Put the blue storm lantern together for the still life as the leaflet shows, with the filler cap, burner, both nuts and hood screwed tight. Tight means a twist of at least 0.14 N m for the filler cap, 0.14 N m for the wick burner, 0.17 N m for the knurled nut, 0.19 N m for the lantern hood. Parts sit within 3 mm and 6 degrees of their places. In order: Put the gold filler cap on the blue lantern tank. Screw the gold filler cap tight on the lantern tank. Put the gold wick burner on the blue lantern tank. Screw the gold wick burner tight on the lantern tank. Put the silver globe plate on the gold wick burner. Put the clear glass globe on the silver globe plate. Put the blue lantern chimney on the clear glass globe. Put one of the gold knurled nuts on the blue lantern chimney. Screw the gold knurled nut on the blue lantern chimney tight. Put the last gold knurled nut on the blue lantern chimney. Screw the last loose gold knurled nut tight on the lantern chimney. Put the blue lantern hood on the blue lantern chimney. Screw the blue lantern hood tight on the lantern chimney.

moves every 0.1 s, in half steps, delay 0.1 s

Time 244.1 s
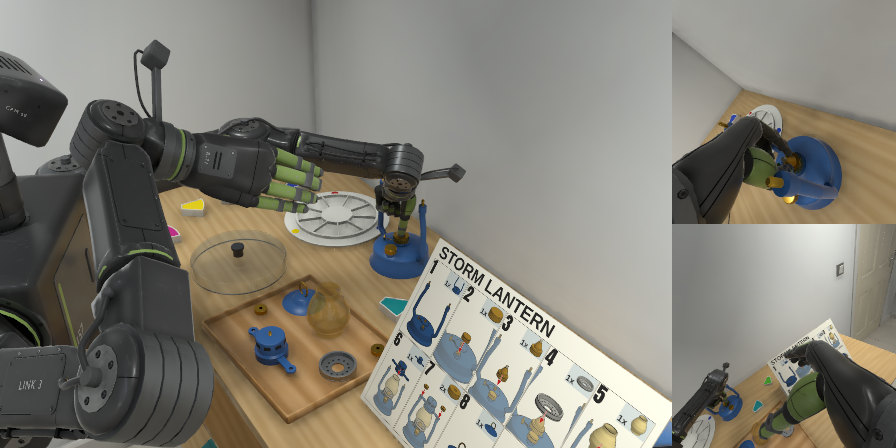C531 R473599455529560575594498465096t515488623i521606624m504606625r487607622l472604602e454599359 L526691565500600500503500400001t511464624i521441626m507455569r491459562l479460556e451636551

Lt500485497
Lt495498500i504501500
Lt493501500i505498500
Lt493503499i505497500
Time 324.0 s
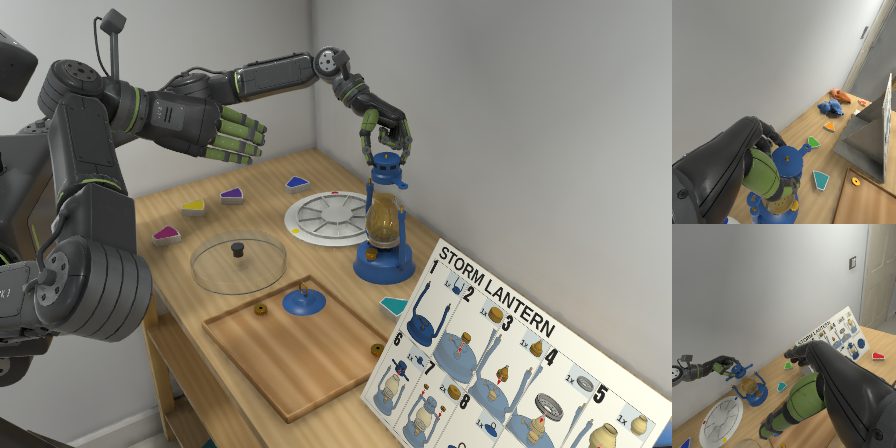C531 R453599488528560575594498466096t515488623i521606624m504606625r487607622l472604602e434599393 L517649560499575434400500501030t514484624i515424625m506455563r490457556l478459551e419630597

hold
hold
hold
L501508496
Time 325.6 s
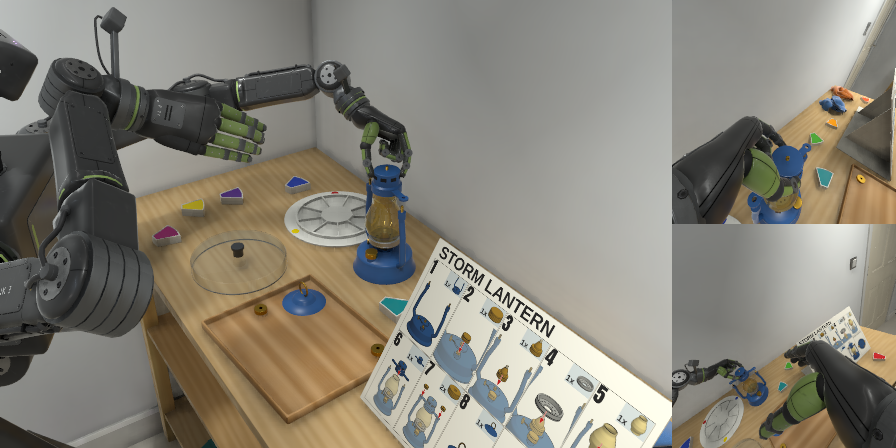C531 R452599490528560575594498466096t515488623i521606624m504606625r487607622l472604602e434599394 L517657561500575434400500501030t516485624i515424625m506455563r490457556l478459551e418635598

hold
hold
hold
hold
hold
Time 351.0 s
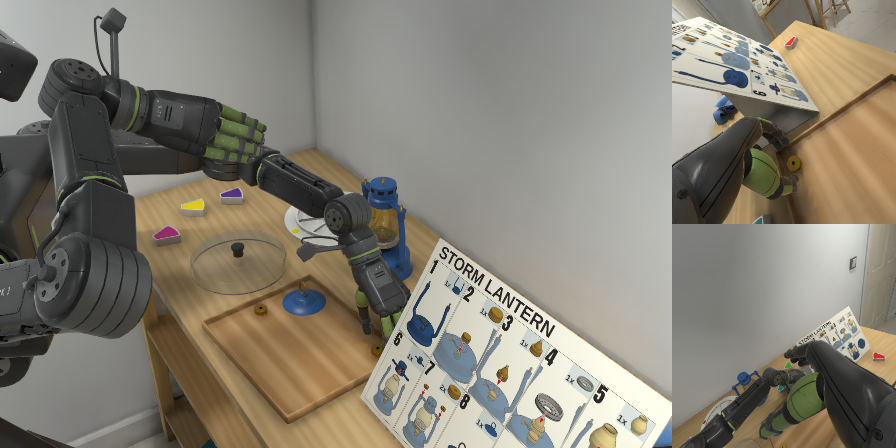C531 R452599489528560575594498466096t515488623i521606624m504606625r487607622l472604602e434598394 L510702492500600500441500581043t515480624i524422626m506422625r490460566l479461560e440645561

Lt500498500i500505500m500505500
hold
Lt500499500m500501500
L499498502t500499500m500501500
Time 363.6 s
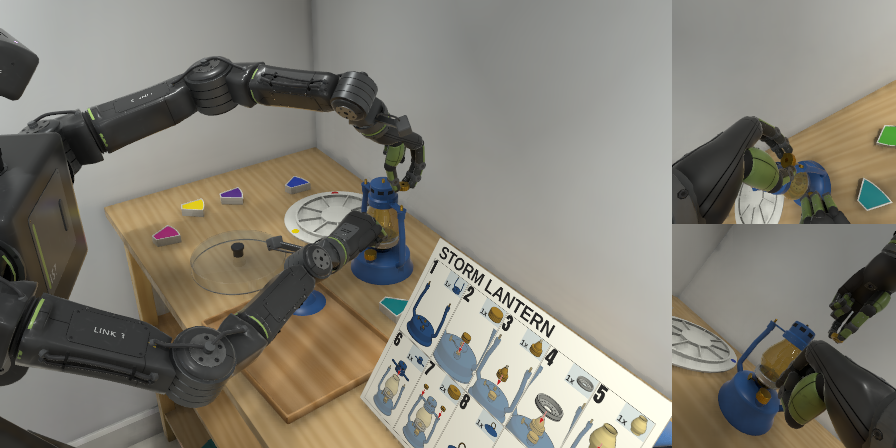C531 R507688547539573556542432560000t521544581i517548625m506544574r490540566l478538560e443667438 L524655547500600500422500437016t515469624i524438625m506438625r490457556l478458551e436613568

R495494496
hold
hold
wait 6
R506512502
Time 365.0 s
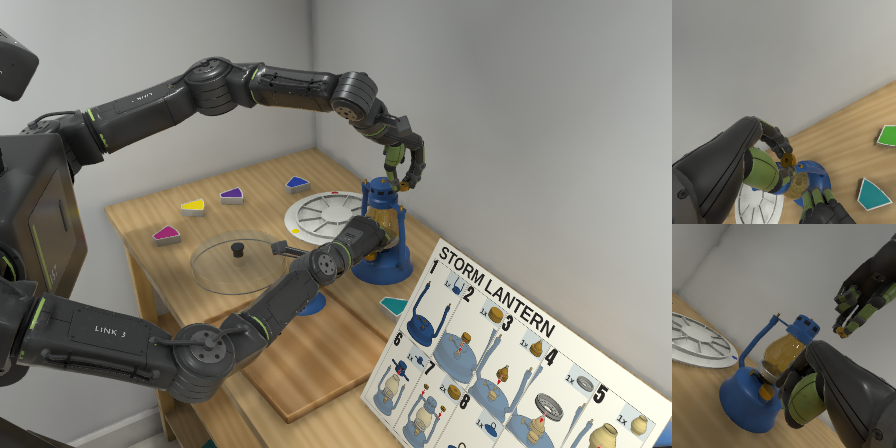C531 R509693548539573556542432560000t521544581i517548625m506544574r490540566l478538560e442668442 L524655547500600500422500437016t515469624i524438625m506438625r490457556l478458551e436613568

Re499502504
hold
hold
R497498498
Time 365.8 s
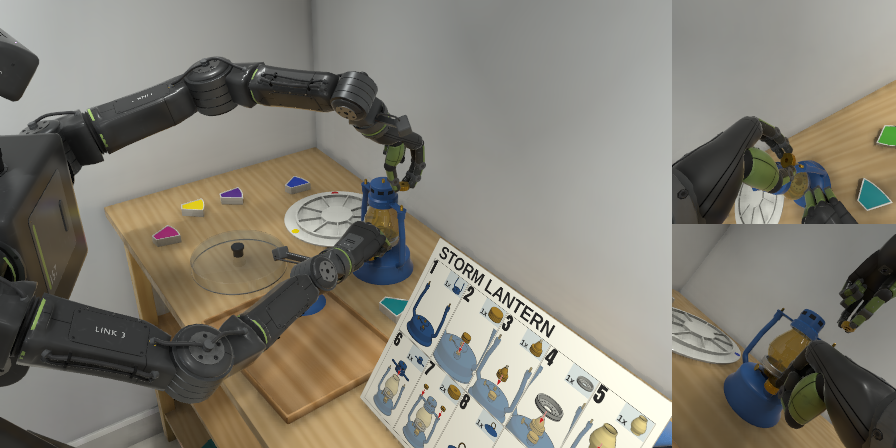C531 R509695548539573556542432560000t521544581i517548625m506544574r490540566l478538560e441669442 L524655547500600500422500437016t515469624i524438625m506438625r490457556l478458551e436613568

R498516499
R498520499
R498522499497500500500
R501524498i501496499
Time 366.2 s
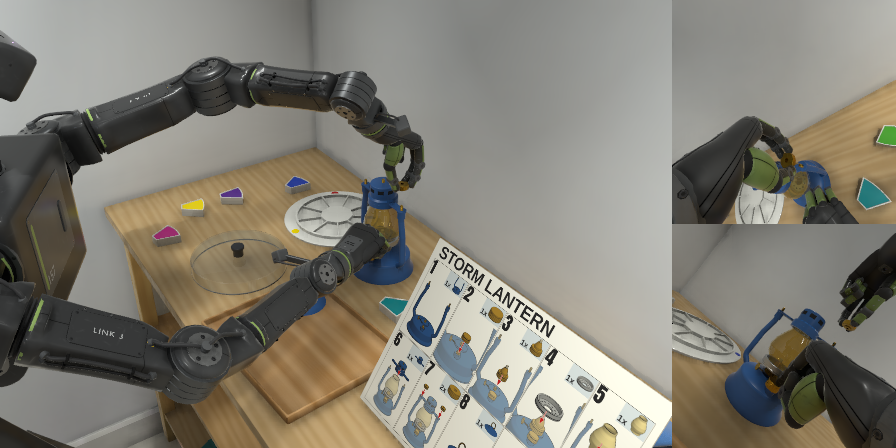C531 R509696548539572557542431559000t521544581i517551625m506544574r490540566l478538560e441670443 L523655546500600500422500437016t515469624i524438625m506438625r490457556l478458551e436613567

R503524500i501496499
R502526501i501495498
Ri501494498
hold
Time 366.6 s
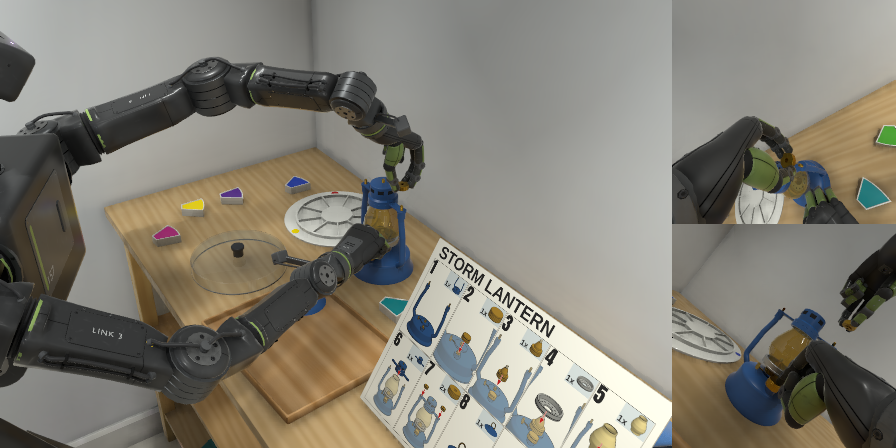C531 R509696548539572557541431559000t521544581i517552626m506544574r490540566l478538560e441670443 L523655546500600500422500437016t515469624i524438625m506438625r490457556l478458551e436613567

Ri501492498
Ri501492497
L499502502
R500528500 L500514503
Ri501493498 L501526506
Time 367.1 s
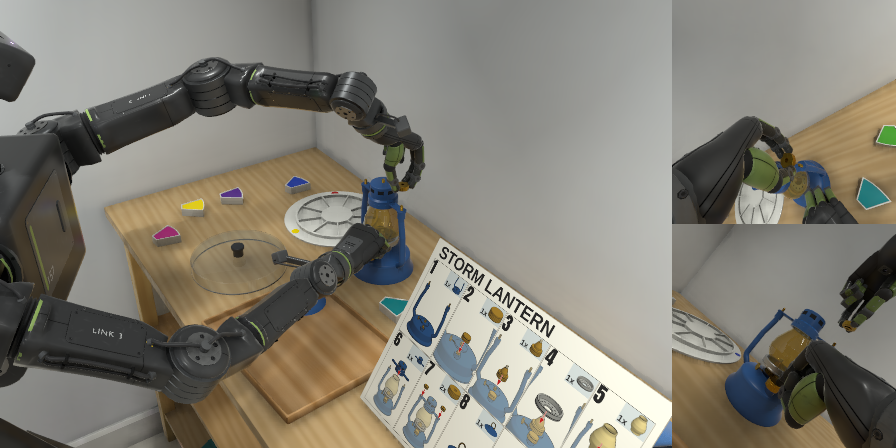C531 R509696548539572557541431559000t521544581i517550625m506544574r490540566l478538560e441670443 L523655546500600500422500437016t515469624i524438625m506438625r490457556l478458551e436614567

Ri501493497 L499528504
Ri501492497 L499522504
L499516504
Ri501493498 L500516503e499500502
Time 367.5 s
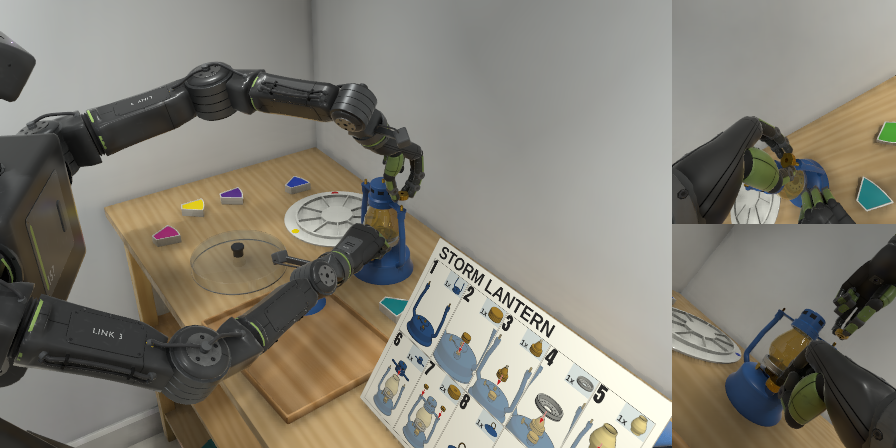C531 R509696548539572557541431559000t521544581i517551625m506544574r490540566l478538560e441670443 L524661547500600500422500437016t515469624i524438625m506438625r490457556l478458551e436616568

Ri501492498
Ri502490497
Ri502489496
R502528501i502488496
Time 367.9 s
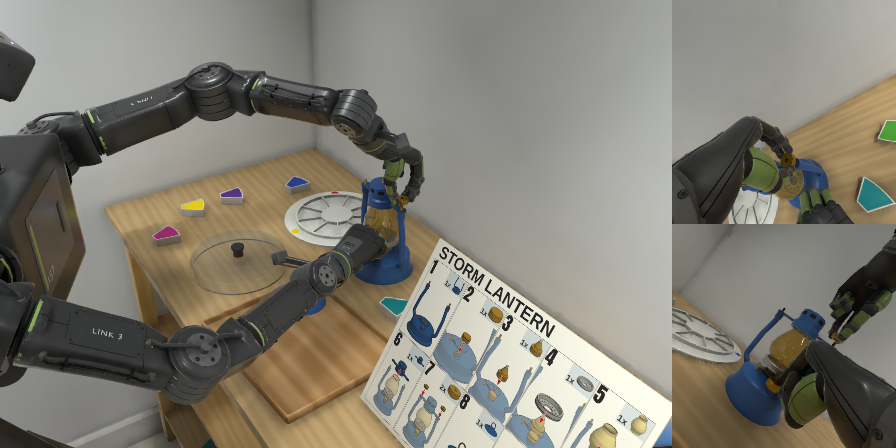C531 R509696548539572557541431559000t521544581i517552626m506544574r490540566l478538560e441670443 L524663547500600500422500437016t515469624i524438625m506438625r490457556l478458551e436616569

hold
Ri502489496
Ri502488495
hold
L500500503
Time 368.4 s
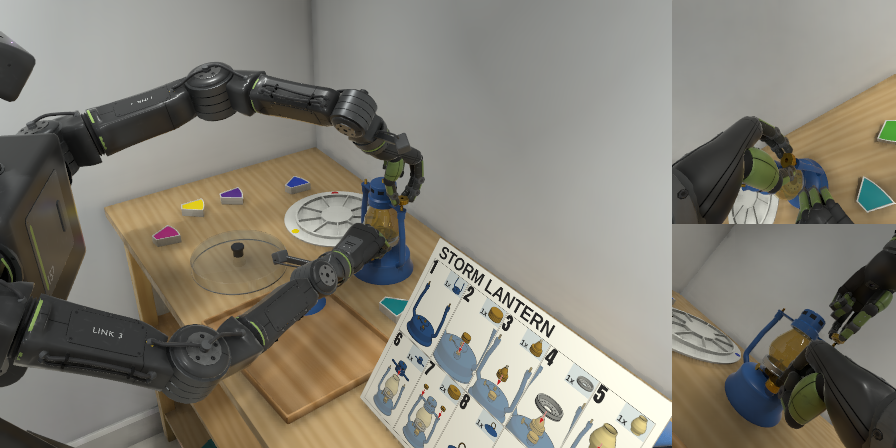C531 R509696548539572557541430559000t521544581i517550625m506544574r490540566l478538560e441670443 L524663547500600500422500437016t515469624i524438625m506438625r490457556l478458551e436616569

L502500504
Ri502487495
L500500500
hold
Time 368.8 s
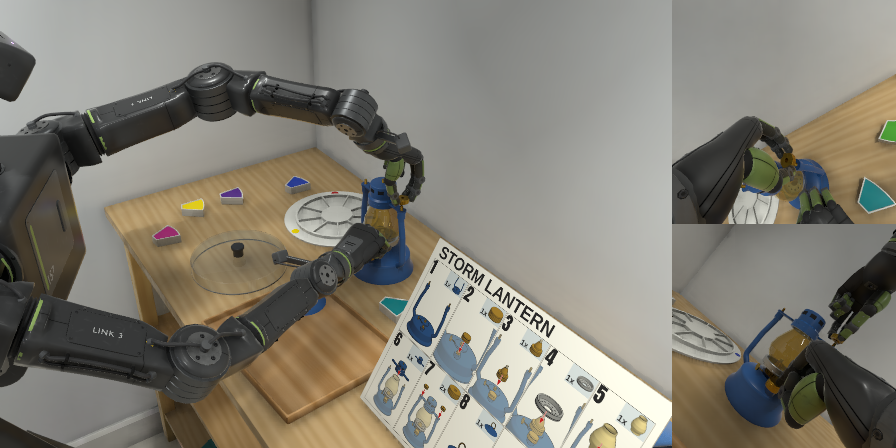C531 R509696548539572557541430559000t521544581i517550625m506544574r490540566l478538560e441670443 L524663548500600500422500437016t515469624i524438625m506438625r490457556l478458551e436617569

Ri503486494
hold
L497500498
Ri503486494
Ri503485494 L498498499
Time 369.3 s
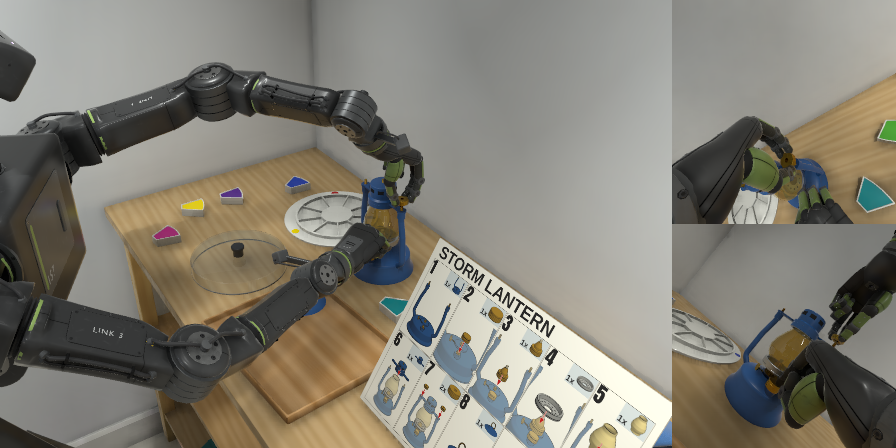C531 R509696549539572557541430559000t521544581i517549625m506544574r490540566l478538560e441670443 L524663547500600500422500437016t515469624i524438625m506438625r490457556l478458551e436617569

hold
R500530497
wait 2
L500500500
L500504500
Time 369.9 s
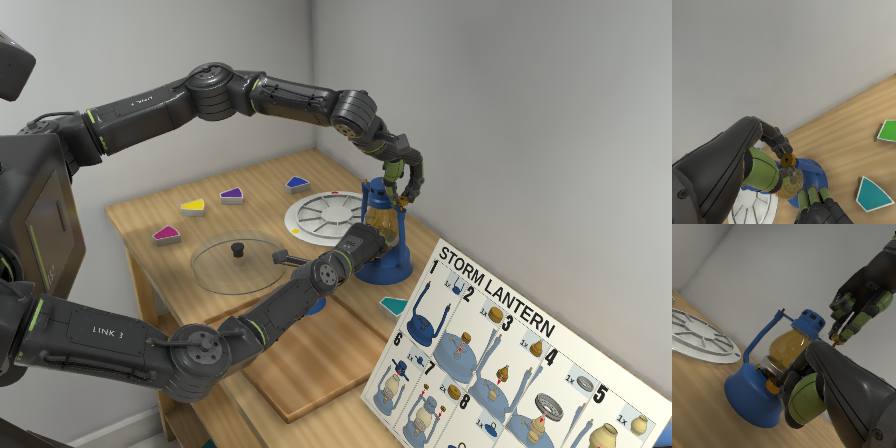C531 R509695549539572557541430559000t521544581i517548625m506544574r490540566l478538560e441670443 L524663547500600500422500437016t515469624i524438625m506438625r490457556l478458551e436616569

L500506500
L502504501
L500502503
L499504502
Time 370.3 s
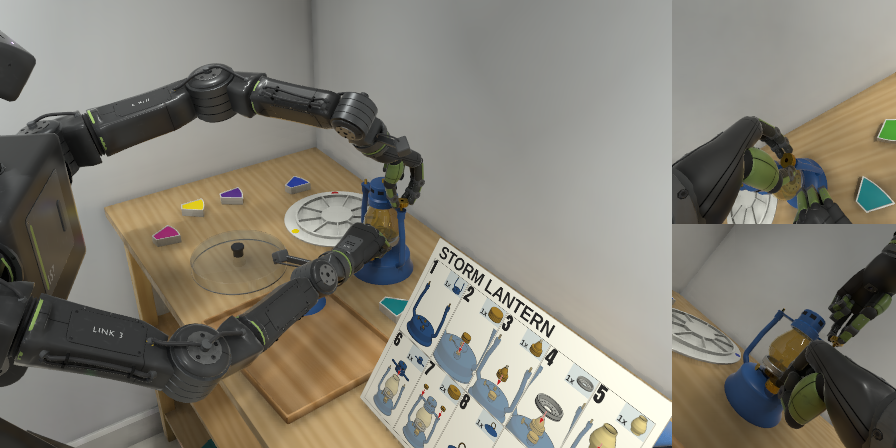C531 R509696549539572557541430559000t521544581i517548625m506544574r490540566l478538560e441670443 L524664547500600500422500437016t515469624i524438625m506438625r490457556l478458551e436617569

Ri503485494 L499504502
L502504501
L502504501
L500500500t501484495m500509496
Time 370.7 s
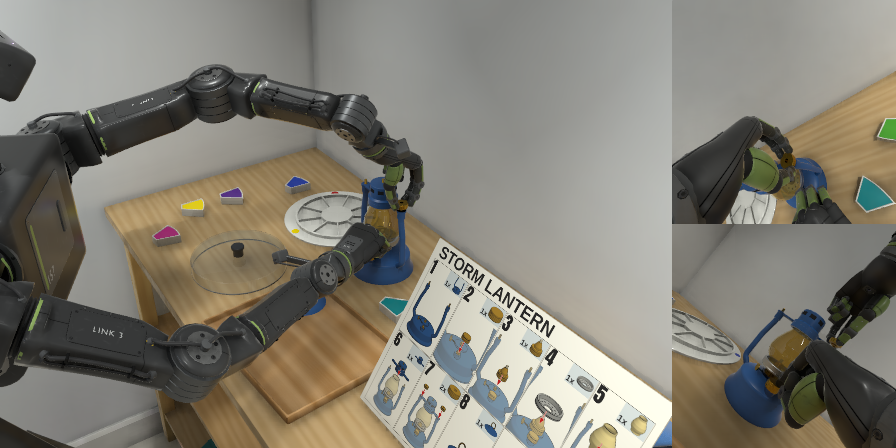C531 R509695549539572557541430559000t521544581i517548625m506544574r490540566l478538560e441670443 L524665547500600500422500437016t515469624i524439625m506438625r490457556l478458551e436618569

Lt501481494i499508497m500510496
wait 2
Ri503485493 L500498500
hold
Lt501482494m500509496
Ri503483493 L502500501t501485495i498506498m500508496
hold
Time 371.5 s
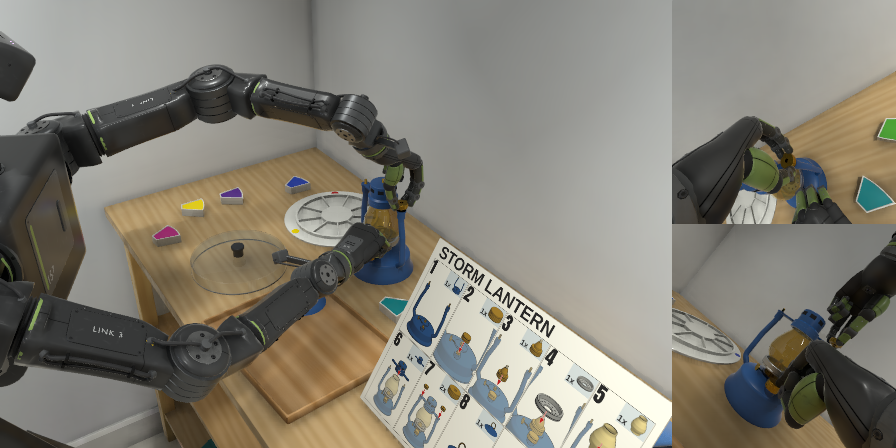C531 R509696549539572557541430559000t521544581i517549625m506544574r490540566l478538560e441670443 L524665547500600500422500437016t515469624i524439625m507439625r490457556l478458551e436618569

L500502500500504500500t501484495m499507497
Ri502485494 L500502500500512500500t502481494i499507498m499508497
L500502500500522500500t502479493i499508497m499509496
L500502503500530500500t502477492i499509497m500510496
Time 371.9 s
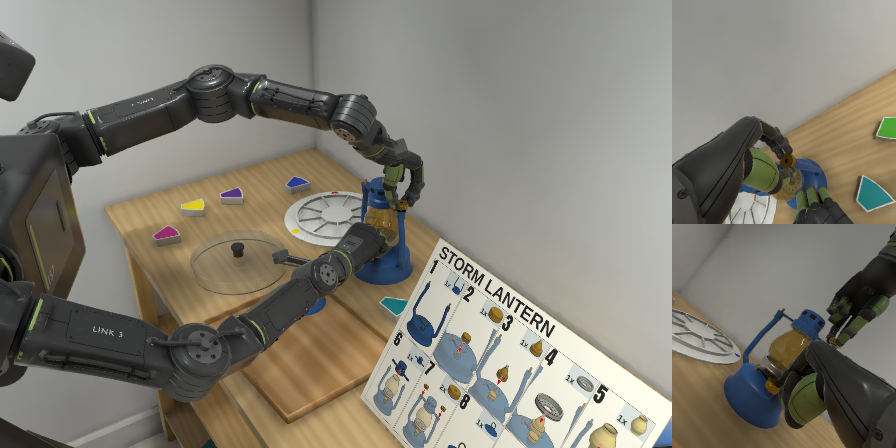C531 R509695549539572557541430559000t521544581i518548624m506544574r490540566l478538560e441670443 L524665547500600500420500441016t515470624i523439625m506439625r490457556l478458551e436618570

L500502503500534500500
Ri500485493 L502502501500534500500
Ri500486494 L502502501500534500500
L502502501500534500500
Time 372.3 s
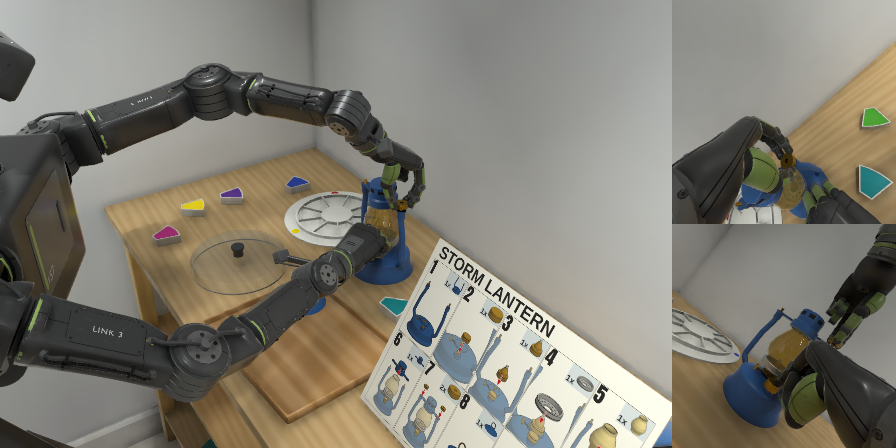C531 R510695548540572557541430559000t521544581i519548625m506544574r490540566l478538560e441670443 L524665547500600500407500464016t515470624i524440624m506439624r490457556l478458551e433620576

Ri501485493 L502504501498528499500
Ri502485493 L502502501498518499500
Ri502484493 L502502501500510500500
Ri503484493
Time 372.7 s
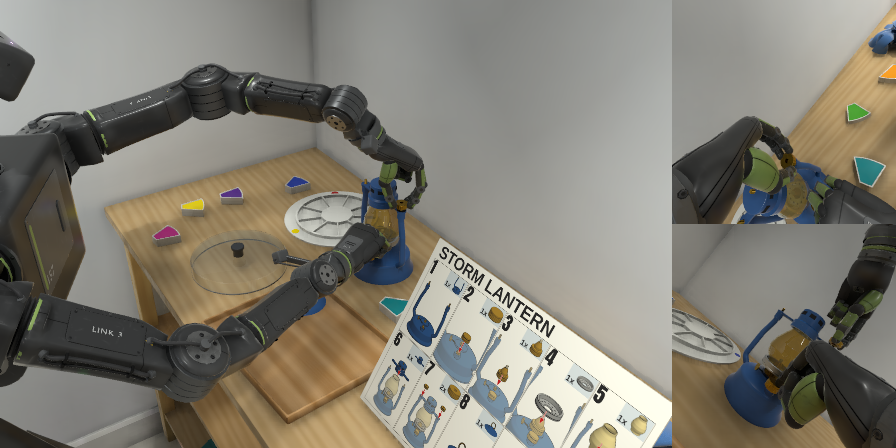C531 R509696549540572557541430559000t521544581i517549625m506544574r490540566l478538560e441670443 L524665547500600500402500481016t515470624i524439624m506439624r490457556l478458551e432621579

hold
hold
Ri504483492 L500500500
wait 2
Ri504483492
hold
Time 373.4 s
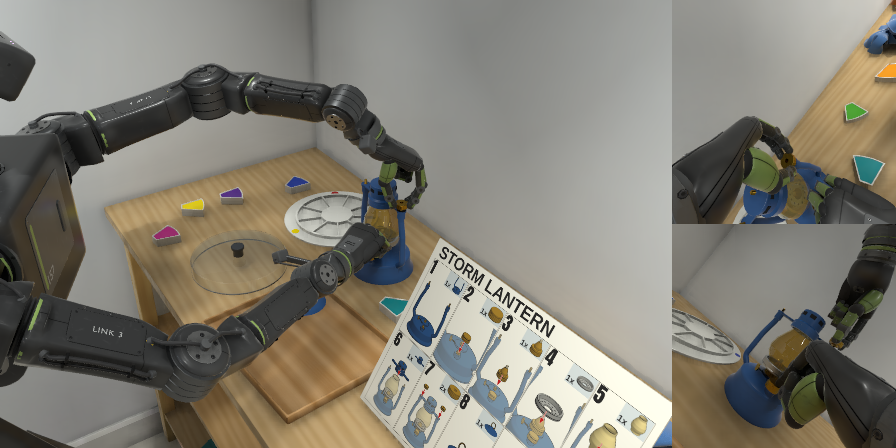C531 R509695549539572557541430559000t521544581i517548625m506544574r490540566l478538560e441670443 L524665547500600500402500482016t515470624i524439625m506439625r490457556l478458551e432621579

L500500500
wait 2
Lt501479493m500508496
Lt500491498i499504499m500504499
Ri504482492 Lt500501500i500499500m500499500
Lt500503500i500497500m500498500
Lt500504500i500496500m500496500
Ri504482492 Lt500507500i500492500m500491500r500501502l500501501
Li500493500m500491500r500502506l501502505
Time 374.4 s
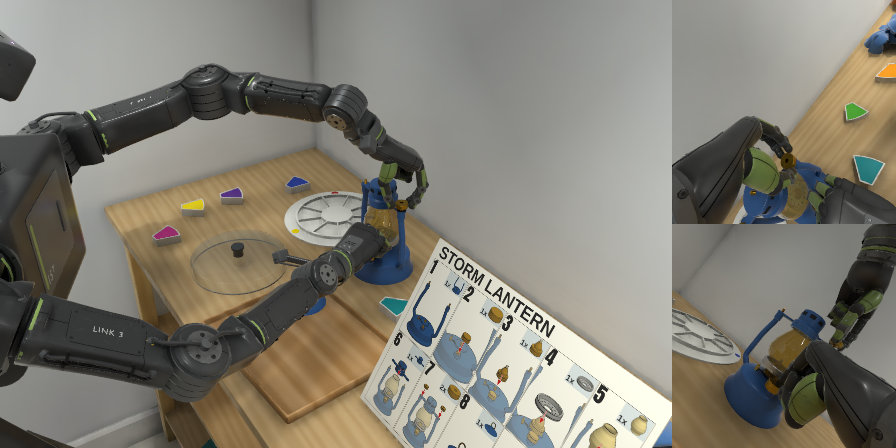C531 R509695549539572557541430559000t521544581i517548624m506544574r490540566l478538560e441670443 L524665547500600500402500482023t515474624i524435625m506436625r490457556l478458551e432621579

Lt500503500m500494500r500501505l500501504
Ri504484493 Lm500498500r500501503l500500504
L500490500500494500500r500500502l500501504
L501482498500484500500r500500502l501501504
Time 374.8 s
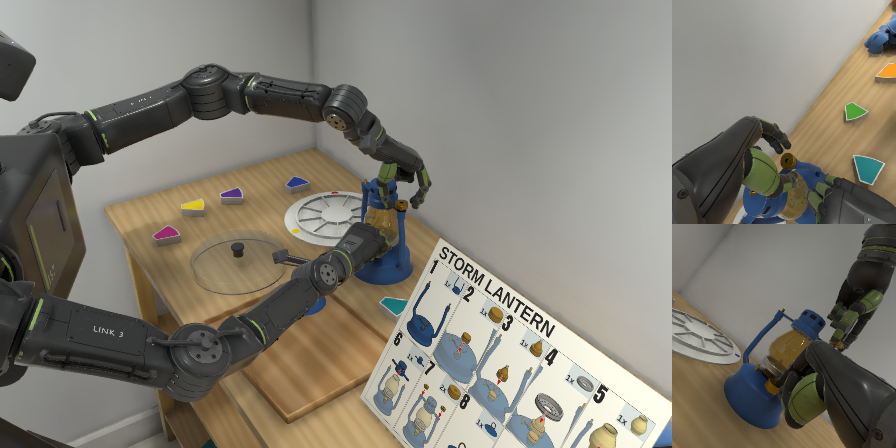C531 R509695549539572557541430559000t521544581i517547624m506544574r490540566l478538560e441670443 L524665547500600500402500480034t515478624i524429625m506428625r490459562l478460556e432621579

L501482498500474500500r500500502
Ri503485493 L501488498500466500500r500500502
L500490500500464500500r500500502
L498490499500468500500l500500501
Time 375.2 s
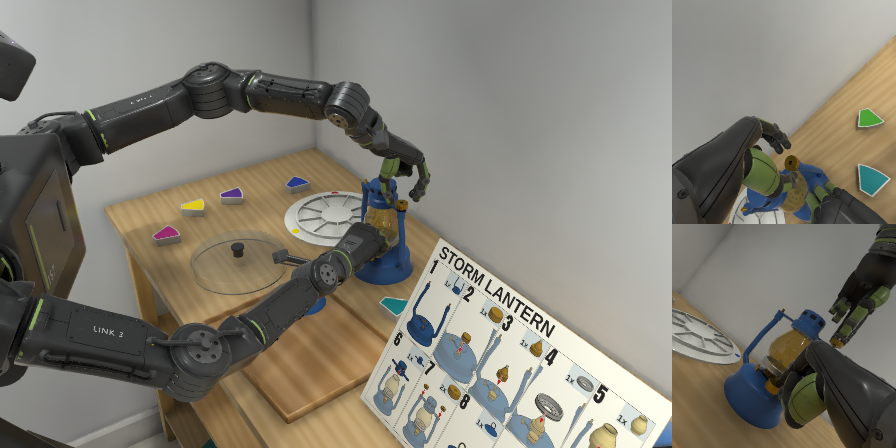C531 R509695549539572557541430559000t521544581i517548625m506544574r490540566l478538560e441670443 L524662547500600500409500458034t515478624i524429625m506428625r490459564l479461559e434618574

L500492500500470500500
L500494500502474501500r500501501
Ri504483492 L500494500502480501500
L500496500500484500500
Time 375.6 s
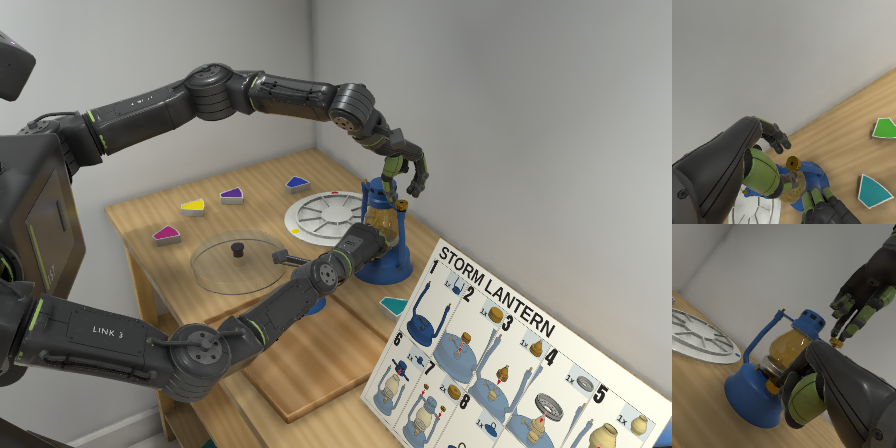C531 R509695549539572557541430559000t521544581i517548625m506544574r490540566l478538560e441670443 L524661547500600500418500442034t515478624i524429625m506428625r490460566l478461560e436617570

L498498499500490500500
hold
Ri504482492 L499498502
L499498502500500500500
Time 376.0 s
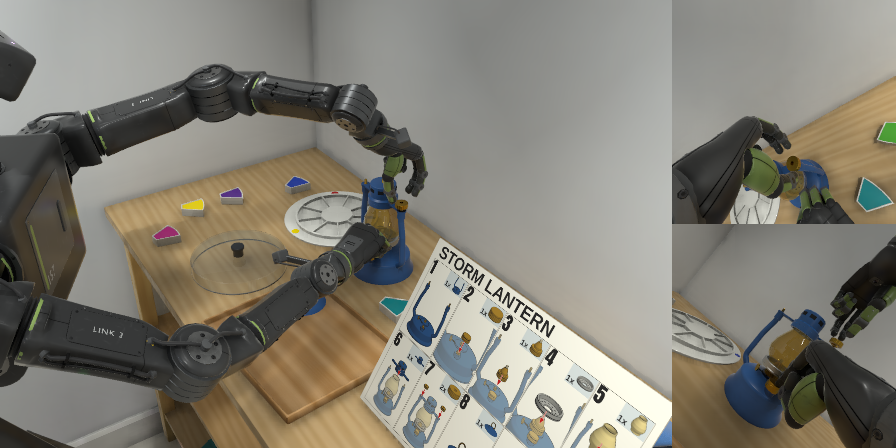C531 R509695549539572557541430559000t521544581i517548625m506544574r490540566l478538560e441670443 L524660547500600500422500437034t515478624i524429625m506428625r490460566l478461560e437617568

hold
Ri504483492 Lt499502500i499497501m500502500
Ri504484493 Lt500510502i498487503m499514492
Lt499522501i495477502m499526473
Lt500528499i495473498m500524460
